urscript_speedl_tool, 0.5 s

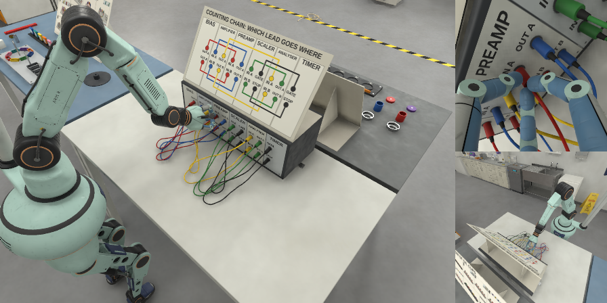R -65 801 947, 55 57 61, -38 82 -43, 8, tips 0 -20 147, 8 -1 141, -8 -1 141. Base. Camera 925, 0 72 69, 100 0 0

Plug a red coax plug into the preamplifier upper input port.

speedl(in_tool([0.000, -0.002, 0.003, 0.01, 0.00, 0.00]), a=5)
rq_move(240)
set_thumb([0.000, 0.000, 0.000])
set_index([0.000, 0.000, 0.000])
set_middle([-0.002, 0.001, 0.002])
set_base([-0.001, 0.000, -0.001])
